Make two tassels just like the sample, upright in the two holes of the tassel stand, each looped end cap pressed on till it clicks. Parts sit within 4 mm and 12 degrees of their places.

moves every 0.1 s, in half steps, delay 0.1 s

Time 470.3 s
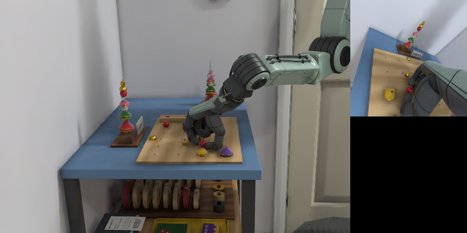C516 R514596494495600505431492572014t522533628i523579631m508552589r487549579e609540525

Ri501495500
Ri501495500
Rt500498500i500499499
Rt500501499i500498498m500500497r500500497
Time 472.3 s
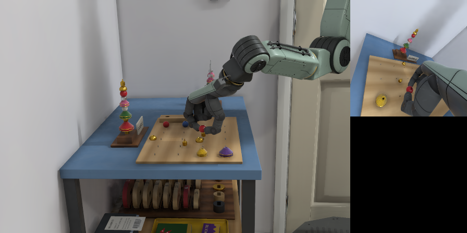C516 R514585496495600505431492572007t522537628i524573630m508554578r487550569e609540526

R512456573500494500500
R513450586500494500500
R513448588500496498500
R512448590502496499500
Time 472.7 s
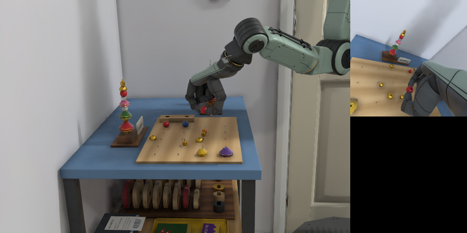C516 R517575513494600505428493569007t522537628i524573630m508554578r487550569e615543534

R514446592502494500500
R516446593502494500500
R516448593502494500500
R514452592502494500500
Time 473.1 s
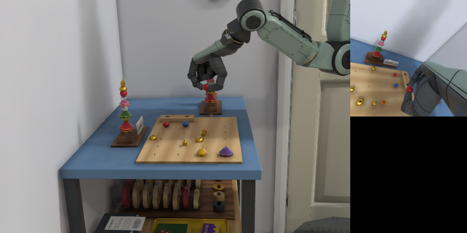C516 R520565530494600504425493566007t522537628i524573630m508554578r487550569e621545541

R513456594502494500500
R515462597502494500500
R516468597502496499500
R516472599500496500500
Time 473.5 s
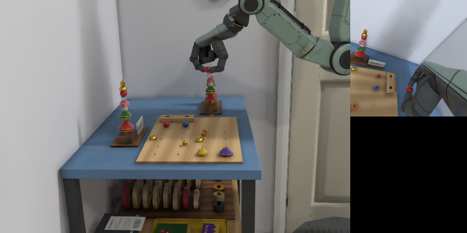C516 R523554554494600504421493561007t522537628i524573630m508554578r487550569e624545545

R514478600500494500500
R515486603502494500500
R514492605502494500500
R516496605502494500500
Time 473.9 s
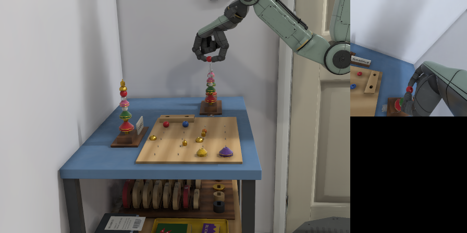C516 R526550576494600503419493558007t522537628i524573630m508554578r487550569e625545548

R516500605502494500500
R515500601502494500500
R515500595502494500500
R512500575
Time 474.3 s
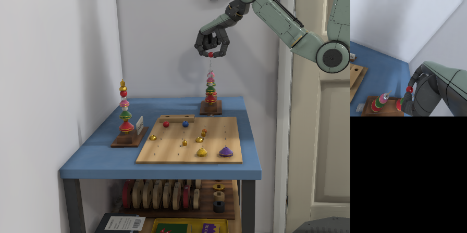C516 R530550599494600503415493553007t522537628i524573630m508554578r487550569e623545553

R508500556
R504502540502500499500
R502502532
R501500519
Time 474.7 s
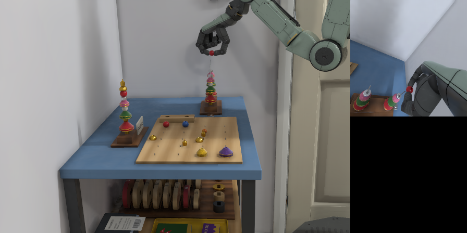C516 R531550611494600503415493552007t522537628i524573630m508554578r487550569e620544557

hold
hold
hold
hold
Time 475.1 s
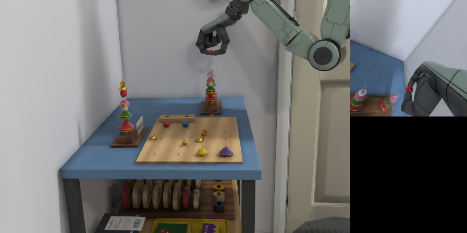C516 R532550613494600504415493552007t522537628i524573630m508554578r487550569e620544558

R497502495
R494504492
R494506490
R496506493
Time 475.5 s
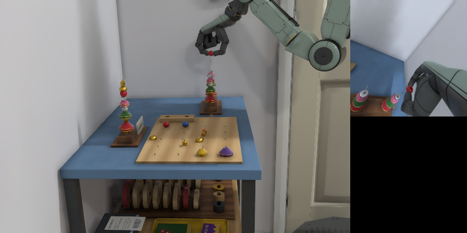C516 R531550612494600504415493552007t522537628i524573630m508554578r487550569e620544558

R498506493
R499506496
R499504498
R498504500
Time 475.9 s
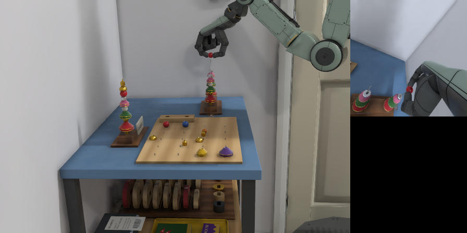C516 R530552611494600504415493552007t522537628i524573630m508554578r487550569e621544557

R498504500
R500504500
R500504500
R500504500
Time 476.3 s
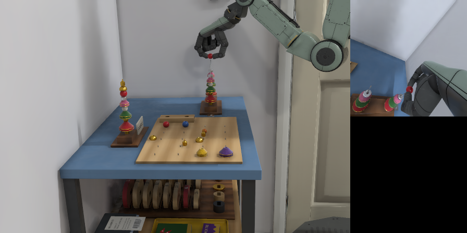C516 R530553610494600504415493552007t522537628i524573630m508554578r487550569e621544556

R500504500
R500504500
R500506500
R500506498
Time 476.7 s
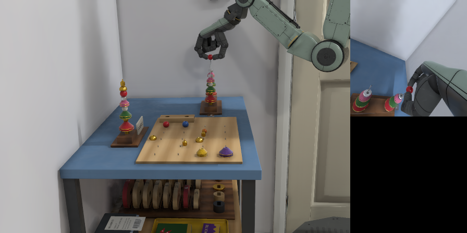C516 R530554610494600504415493552007t522537628i524573630m508554578r487550569e621544556

R500506498
R500506500
hold
hold
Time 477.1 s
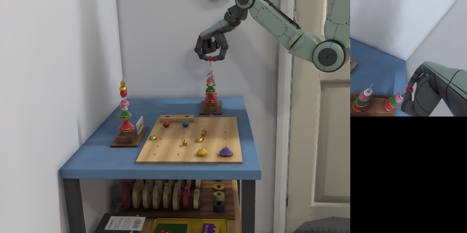C516 R530555610494600504415493552007t522537628i524573630m508554578r487550569e622545556

hold
R502510500
R502520500
R500526500
R498528501i500497499r500501500
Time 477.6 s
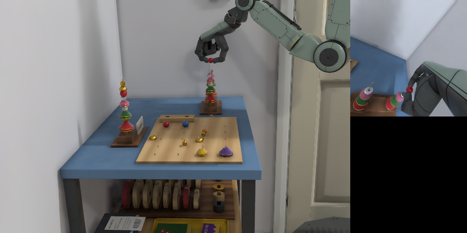C516 R530558610494600504415493552007t522537628i524573630m508554578r487550569e623545555

R500524500t500501500i500499500r500501500
R502518500t500499500i500501500r500499500
R502510500r500499500
R500504500t500499500
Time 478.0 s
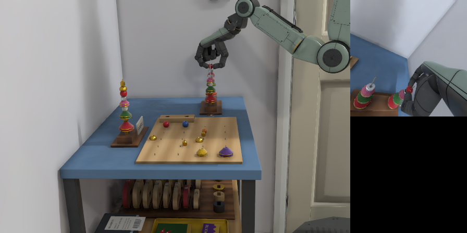C516 R530563611494600504415493552008t522537628i524573631m508554578r487551569e625545553

Rt500499500i500501500
Rt500496500i499503500
Rt500494500i499507500m500499503r500499503
Rt500496500m500499507r500499506
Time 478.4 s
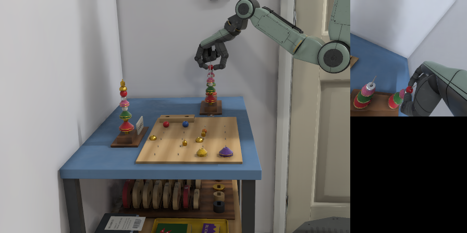C516 R530563611494600504415493552011t522535628i524575630m508554578r487550569e626545553

R500498500t500500501i500503500m500500507r500499507
R500484500m500500507r500500506
R499464498t500501500m500500505r500500504
R495440495m500500504r500500503
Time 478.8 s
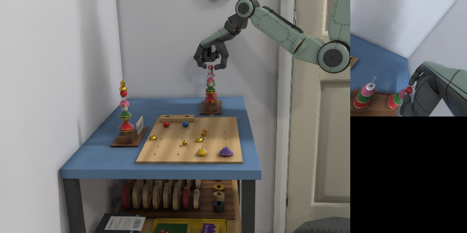C516 R530562611494600504415493552016t522532629i523581630m508553585r487549577e625545554

R491426485
R476442457500502500500t500501500
R459472428500506500500
R450500411500506500500
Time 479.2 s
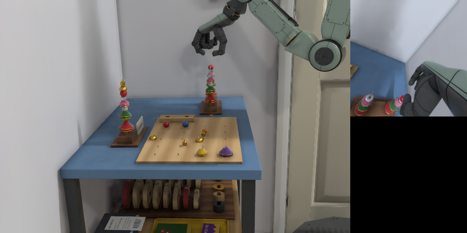C516 R527549606493600504415492553016t522532629i523580630m508553589r487549579e619544556

R449518410500506500500
R450534415498506500500
R450544419498506500500
R454550422500504500500
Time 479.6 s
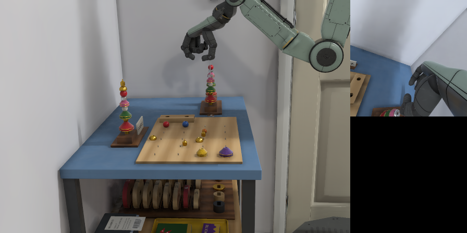C516 R516552587494600505418493557015t522533629i523580630m508553589r487549579e616544552

R454550422500504502500
R454550420500506502500
R453550418500506502500
R453550418498504501500
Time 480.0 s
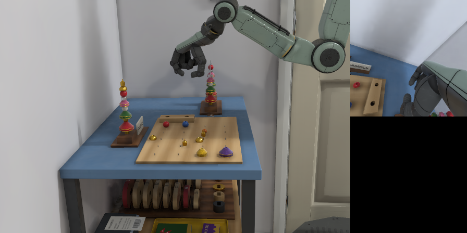C516 R506563569495600505421493561015t522533629i523580630m508553589r487549580e614543548

R455552418498504501500
R455552416500506502500
R461552418500506500500
R467554436
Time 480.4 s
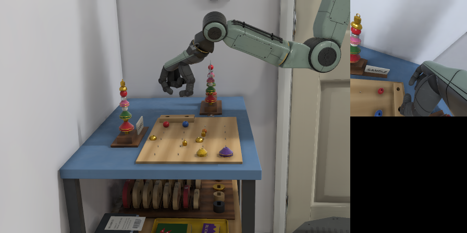C516 R496575551495600505424492564015t522533629i523580630m508553589r487549580e607542543

R476556457498502501500
R488550476
R494540490
R498522500
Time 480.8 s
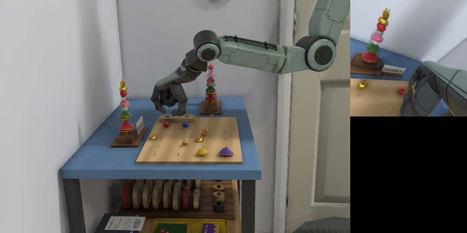C516 R490587540495600505425493566015t522533629i523580630m508553589r487549580e603540539

hold
R502500500500500500500
hold
R500500500
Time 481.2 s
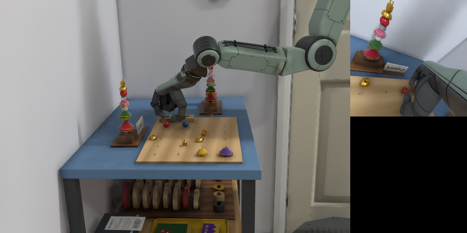C516 R490589540494600505425493566015t522533629i523580630m508553589r487549580e603540539

R493506502
R488512505
R490512506
R495512503
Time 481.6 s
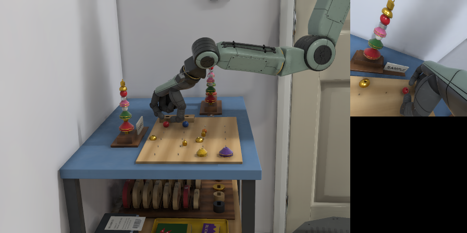C516 R489591540495600505425493566015t522533629i523580630m508553589r487549580e602540539

R498512501
R498512501
R500512500
R500512500
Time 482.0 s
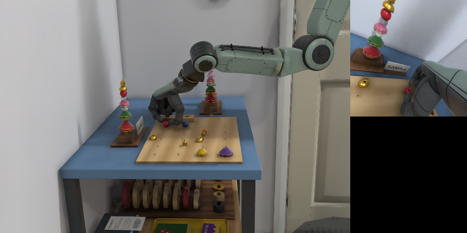C516 R488593541495600505425493566015t522533629i523580630m508553589r487549580e601540539

R500512500
R500510500
hold
hold
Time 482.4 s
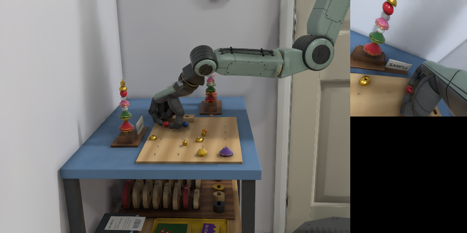C516 R488596541494600505425493566015t522533628i523580630m508553589r487549580e601540539

Rt500501500i500498500
Rt500504500i500495500
hold
Ri500495500
Rt500502500i500495500
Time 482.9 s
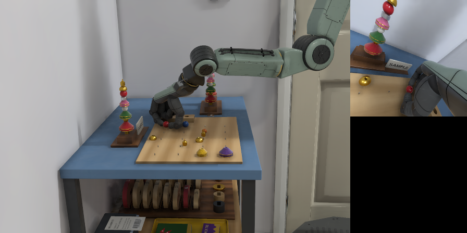C516 R488596541495600505425493566010t522536628i523576631m508553589r487549580e601540539

Ri500495500
Rt500498500i500499499
Rt501500499i501498498m500500498r500500498
Rt501502499m500500496r500500496
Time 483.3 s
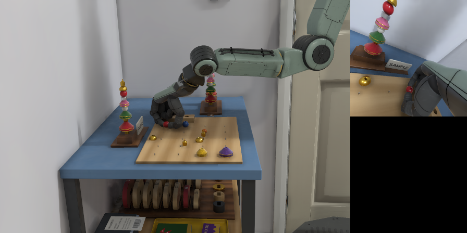C516 R488596541494600505425493566008t522536628i524573631m508553589r487549580e601540539

R500496500t501503499i501497499
R500486500m500500496r500500496
R502472500m500500496r500500497
R502462500t500503499i500496499m500500496r500500497
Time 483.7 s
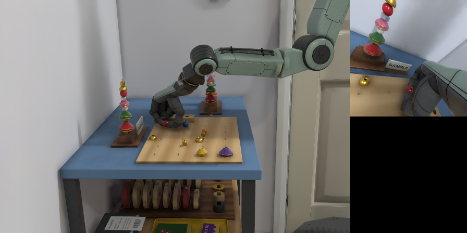C516 R488595541494600505425493566007t523537628i525573630m508553585r487549575e601540539

R500462502m500500496r500501497
R498466501m500500496r500501497
R498480500
Rr500501498
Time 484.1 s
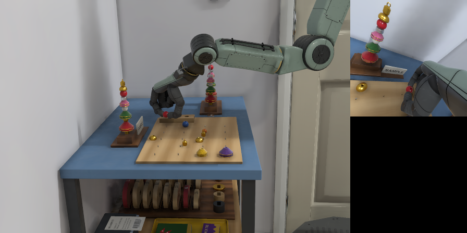C516 R488587541494600505425492566007t523537628i524573630m508553580r487549571e601540539

R500500500
hold
R501498502
R508490508
R516480517
